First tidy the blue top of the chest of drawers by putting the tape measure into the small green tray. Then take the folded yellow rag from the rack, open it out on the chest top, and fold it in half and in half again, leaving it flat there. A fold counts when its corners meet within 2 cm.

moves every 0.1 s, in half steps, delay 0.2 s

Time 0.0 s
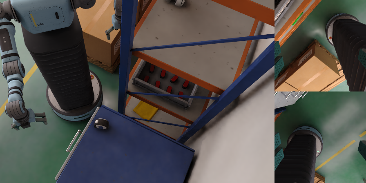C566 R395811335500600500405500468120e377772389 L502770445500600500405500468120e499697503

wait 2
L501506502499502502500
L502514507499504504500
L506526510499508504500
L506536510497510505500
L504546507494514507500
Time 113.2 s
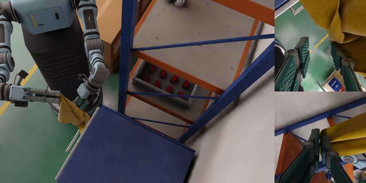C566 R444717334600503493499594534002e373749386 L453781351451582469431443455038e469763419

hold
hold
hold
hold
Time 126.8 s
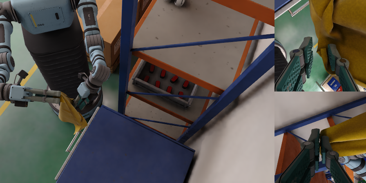C566 R444717334600503493499594534002e373749386 L455774349451582469432442455026e470754419

hold
hold
hold
hold
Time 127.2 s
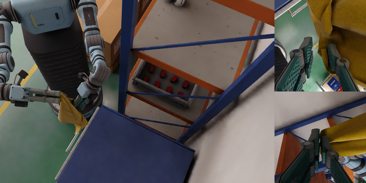C566 R444717334600503493499594534002e373749386 L455774349451582469432442455026e470754419

hold
L499500502500500500497
hold
L499502502500500500494
L499502502
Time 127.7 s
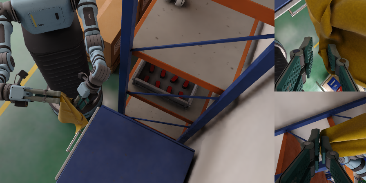C566 R444717334600503493499594534002e373749386 L455774349451582469432442455023e470754419

L499502502500500500495
L499500502
L499500502
hold
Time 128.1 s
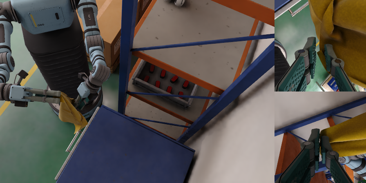C566 R444717334600503493499594534002e373749386 L455774349451582469432443455015e470755419

hold
hold
hold
hold
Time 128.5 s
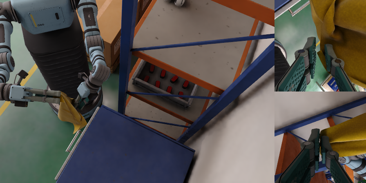C566 R444717334600503493499594534002e373749386 L455775349451582469432442455015e470756419

hold
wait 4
L496498499
L494498498
L492498498500500500494
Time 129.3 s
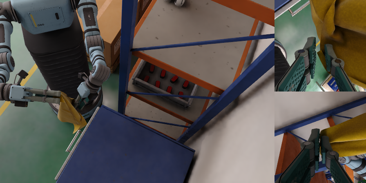C566 R444717334600503493499594534002e373749386 L454774349451582469432442455015e470755419

L492496498
L494496498500500500486
L496498501
L496498501
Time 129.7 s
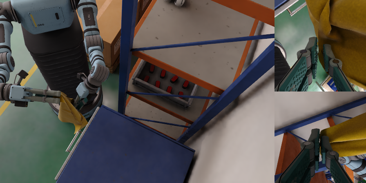C566 R444717334600503493499594534002e373749386 L453774349451582469432442455007e469754419

hold
hold
L500500500
hold
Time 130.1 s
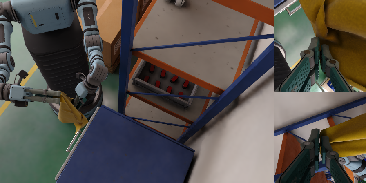C566 R444717334600503493499594534002e373749386 L452774349451582469432442455002e469754419

hold
hold
hold
hold
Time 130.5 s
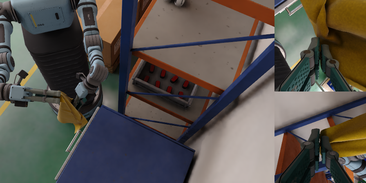C566 R444717334600503493499594534002e373749386 L452774349451582469432442455002e469754419

hold
hold
hold
hold
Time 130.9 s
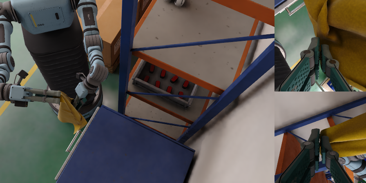C566 R444717334600503493499594534002e373749386 L452774349451582469432442455002e469754419

hold
hold
R501500498499502502500 L507494498498496501500
R501500496498504501500 L516486494497490503500
R504498493496508501500 L530474487494482509500
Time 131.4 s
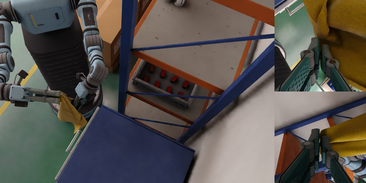C566 R444717334600503493499594534002e373749386 L452774349451582469432442455002e469754419

R506496491496510501500 L542466484491476510500
R509498488496512501500 L546464483487470509500
R509498488495514503500 L548464482486466507500
R508498486495516503500 L546462481487462503500
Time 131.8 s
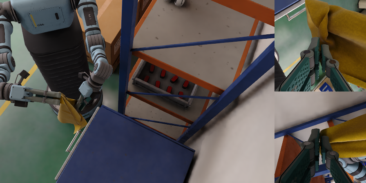C566 R445716332599504487500595532002e375750386 L459768346452578459442437449002e474755420

R508498486496516501500 L545462481486458498500
R509500484494516500500 L545462481482454497500
R509500482493516502500 L547462480480454499500
R510498480495516503500 L549462480479456501500
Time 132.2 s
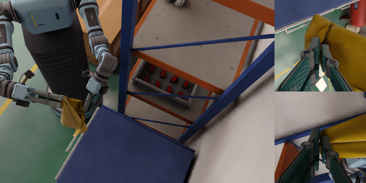C566 R447716329597505477502596529002e377752387 L469760342465572440458431442002e475759420

R513500481495518505500 L553460479479456503500
R516504479495520505500 L556456476478456504500
R516508478494522507500 L558454476478458504500
R517510476492522506500 L558454476476458504500
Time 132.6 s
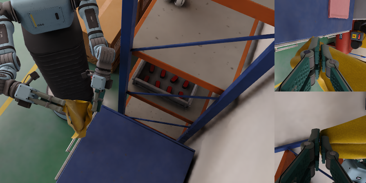C566 R449716325594506465502597524002e380753388 L479752338486562422477422442002e475762421

R517510474492522506500 L558456476474460503500
R519512474494522507500 L558460476472462503500
R519514474494522507500 L560464479472462503500
R519518476494520507500 L557472480474464503500
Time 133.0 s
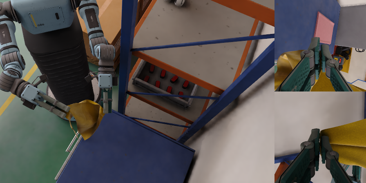C566 R453719320587508452502598520002e385753390 L492743333507548413495413451002e476761421

R516518478494520507500 L554478484477468502500
R516520478496520507500 L550484484482470499500
R516524479496518507500 L549488486484472498500
R516528479496516507500 L547488488486476496500
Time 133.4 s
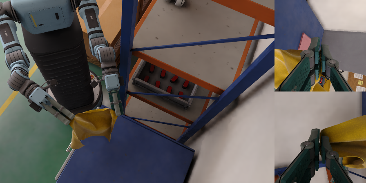C566 R457722315579510440499599516002e389753392 L503738329527535410507406466002e475761421

R514532479495516509500 L546492490489478495500
R514534479495516509500 L544492491489478495500
R515536481496516507500 L543494493489478495500
R515540481498516508500 L541496494489480495500
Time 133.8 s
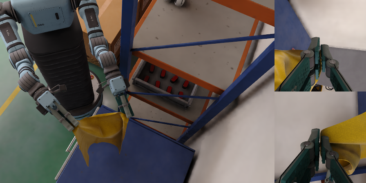C566 R460728310571513431496599513002e393753394 L513736326542527413510404475002e475759420

R513540483498514508500 L539498494491480495500
R509534488498510506500 L530498496492484498500
R506526491497508503500 L519498499494488498500
R503514497 L508500500497494497500
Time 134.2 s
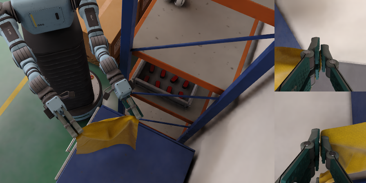C566 R463736306564514424492599512002e396752396 L522735325554519418511402484002e475756420

hold
hold
L498498501
hold
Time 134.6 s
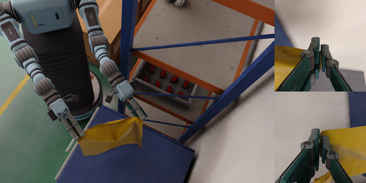C566 R464739305561514422491599511002e396753396 L524735324558517420510401486002e475756420

R500500500
hold
hold
hold
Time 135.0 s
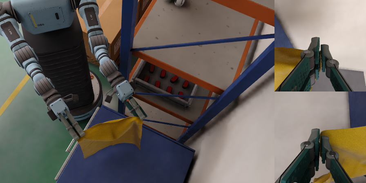C566 R464739305561514422491599511002e396752396 L523735325558517420510401486002e475756420

hold
hold
hold
hold
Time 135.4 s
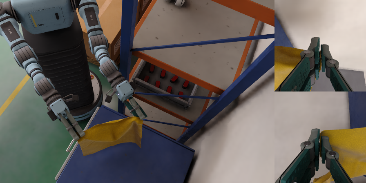C566 R464739305561514422491599511002e396752396 L523735325558517420510401486002e475756420

hold
hold
hold
hold
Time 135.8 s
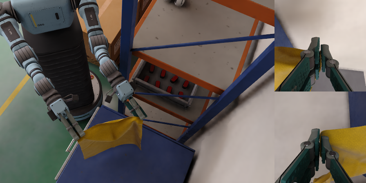C566 R464739305561514422491599511002e396752396 L523735325558517420510401486002e475756420

hold
hold
hold
hold
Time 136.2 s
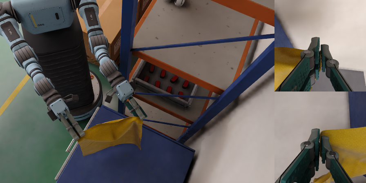C566 R464739305561514422491599511002e396752396 L523735325558517420510401486002e475756420

hold
hold
hold
hold
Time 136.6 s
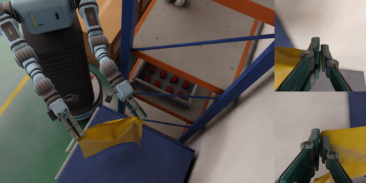C566 R464739305561514422491599511002e396752396 L523735325558517420510401486002e475756420

hold
hold
hold
hold
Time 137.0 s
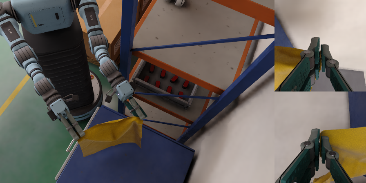C566 R464739305561514422491599511002e396752396 L523735325558517420510401486002e475756420

hold
hold
hold
hold
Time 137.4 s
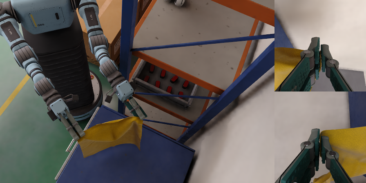C566 R464739305561514422491599511002e396752396 L523735325558517420510401486002e475756420

hold
hold
hold
hold
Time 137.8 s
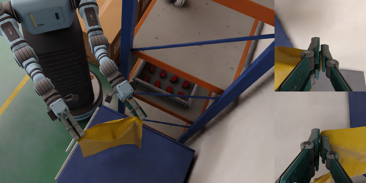C566 R464739305561514422491599511002e396752396 L523735325558517420510401486002e475756420

hold
hold
hold
hold
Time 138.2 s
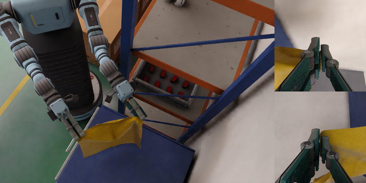C566 R464739305561514422491599511002e396752396 L523735325558517420510401486002e475756420

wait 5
R498500499 L501500502
R496502499 L502502501500498500500
R496504499500502500500 L504504501500496500500
R497506497500504500500 L506506502498496499500
R495506497 L508508502498496499500
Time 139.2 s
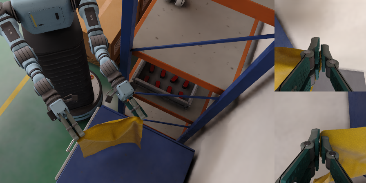C566 R463739305561514422492599511002e396753396 L524736325559517421510401486002e475756420

R495506497499504502500 L508508502498496499500
R495506497 L506506502500494500500
R497506497500504500500 L505506503500494500500
R494506498 L505504503500494500500
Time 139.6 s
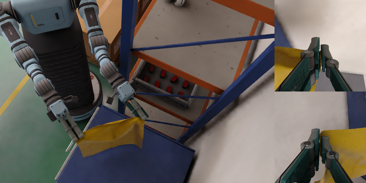C566 R462741304559515421491599512002e396754396 L526737325561516422510401487002e475757420

R494506498500504500500 L508506502
R494506498 L506504502498496499500
R498504499498502499500 L504504501
hold
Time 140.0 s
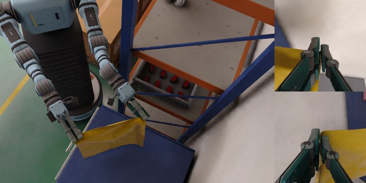C566 R461742304557515419492599512002e396755396 L527739325563516424510401488002e475757420

R500500500
hold
hold
hold
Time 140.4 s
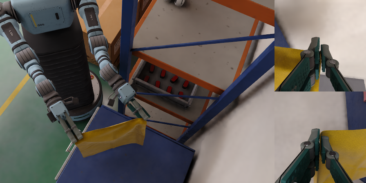C566 R461742304557514419492599511002e396756396 L527739325564516425510401488002e475757420

hold
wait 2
R500504500 L499504502500498500500
R499510502502500501500 L499510502502498501500
R497518505 L499518504501496502500
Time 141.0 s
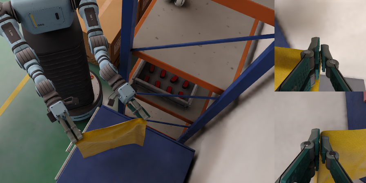C566 R461742304557514419492599511002e396756396 L527739325564516425511401488002e475757420

R496524507503498503500 L496524507503496503500
R495528511503498503500 L494528513503494503500
R493530517503496503500 L491532516503494503500
R491534527503496503500 L487534525505494503500
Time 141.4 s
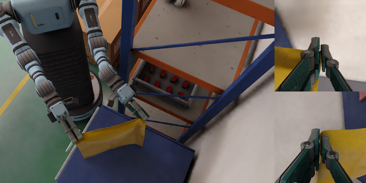C566 R461747305558517420490599514002e397762397 L527744327566519427513402486002e474761420

R489536534503496503500 L485536533505494503500
R487536540503494503500 L483540541505494505500
R487536540504492501500 L485540541505496505500
R487538542501490502500 L483540541507496506500
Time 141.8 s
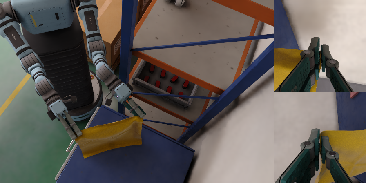C566 R458754311560519422488598515002e397774400 L524751333568523430516403484002e471772421

R487538542501490502500 L483540541508496508500
R486540544503488503500 L482542543508496508500
R487538542505488503500 L482542543509496506500
R488532536505488503500 L484534535507496506500
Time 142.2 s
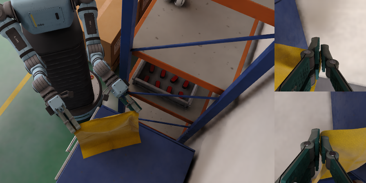C566 R455762320565521427486598516002e396786405 L520760342567529432521404480002e469783424

R493522525505488503500 L489524526505496505500
R496512514503492503500 L494512513
L499506504
hold
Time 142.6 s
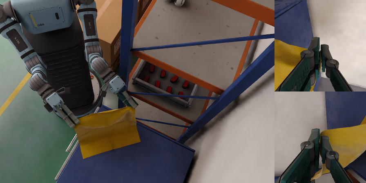C566 R453767326569525432483597518002e394791407 L517765347568533434524406477002e466788426

L500500500
hold
hold
hold
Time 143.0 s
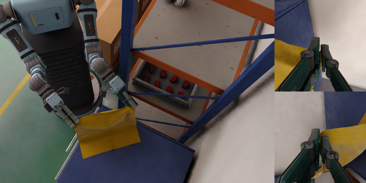C566 R453767326569525432482597518002e394791407 L518765347568533434524406477002e466788426

hold
R498506508503496503500 L496506507502500501500
R494512515505492503500 L491514516503500503500
R489520526507484504500 L484522527505500505500
R485526533509478506500 L479530534507498506500
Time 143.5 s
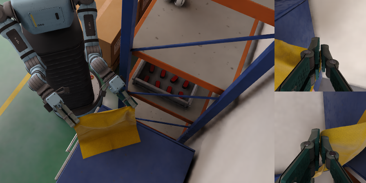C566 R453768327571527434481596519002e394792407 L517766349567534434525406476002e466790427

R484528535509474505500 L476534537509494505500
R485528533508474502500 L474536536511492505500
R485528531504476501500 L477538533511490505500
R486528529502478501500 L477540533512492508500
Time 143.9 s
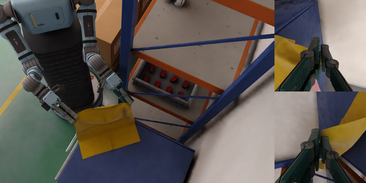C566 R450774334579532447475595520002e388796406 L512773356567540438528408472002e461795430

R489526526501480498500 L477538531515494512500
R491524525501482496500 L475538531518496519500
R489524524501484498500 L477538531519498522500
R490522522499486498500 L478538529519500522500
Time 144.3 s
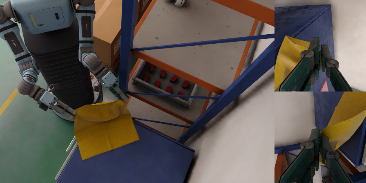C566 R448778339585531458474595518002e384799406 L508780361567548443535413466002e456797431

R490520520499488498500 L476540527519502522500
R490518520499488498500 L476542527517504521500
R489518518498490499500 L476542527517506523500
R490516516498492499500 L477540525515506523500
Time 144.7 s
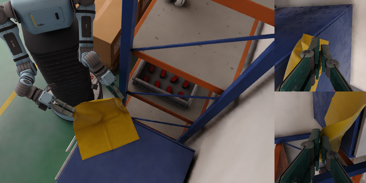C566 R445783344589529466474596514002e378804408 L502789368557565450547424455002e456798431

R493512511 L480532520511506520500
R496508507500496500500 L486524513507504512500
L494514507504502507500
hold
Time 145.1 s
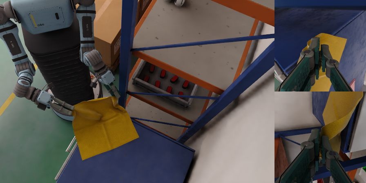C566 R444786346591529469474596512002e376806409 L498795372547575453554433448002e458799433

hold
hold
hold
L499500502500498500510
L499498502502498501513
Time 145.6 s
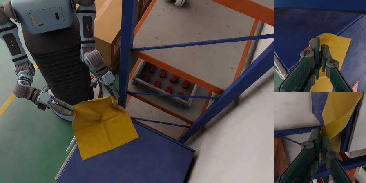C566 R444786347591529470474596512002e376806409 L498796372545576454555435447002e459800433

L498496501
L497492503500500500500
L494484507498502499500
L492478508498504499500
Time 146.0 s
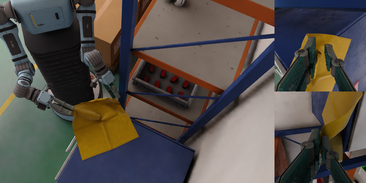C566 R444786347591529470474596512002e376806409 L498795372545577454555436447015e458799432

L490478499497510497500
L489480487495516495496
L489482472492520492500
L488484461490524491495
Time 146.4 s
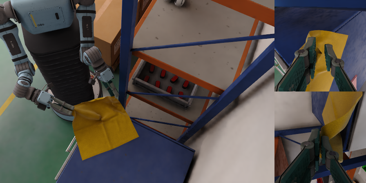C566 R444786347591529470474596512002e376806409 L496791372544575450550433445013e458798432

L485490457490526491500
L483496454489526493500
L483504456491524494500
L485512457491524495500
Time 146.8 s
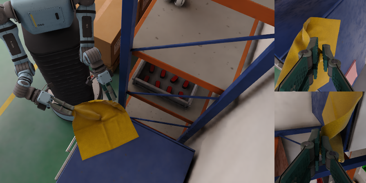C566 R444786346591529470474596512002e376806409 L493789364539569438537427442007e458798432

L484520458492522498500
L485530457494522498493
L485538457494522498500
L484544458494524500500
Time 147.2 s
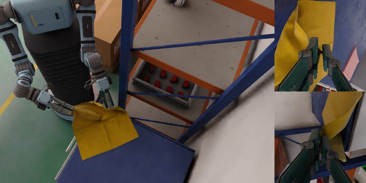C566 R444786347591529470474596512002e376806409 L490793354530565430526424440006e459800433

L484540467494520500500
L488530476496514501500
L495516488
L499506498498502499500
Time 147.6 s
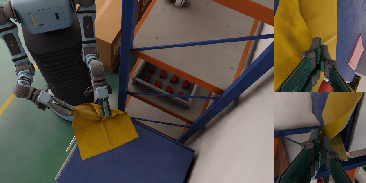C566 R444786346591529470474596512002e376806409 L487800347522563425518422440000e460801434

hold
hold
hold
hold
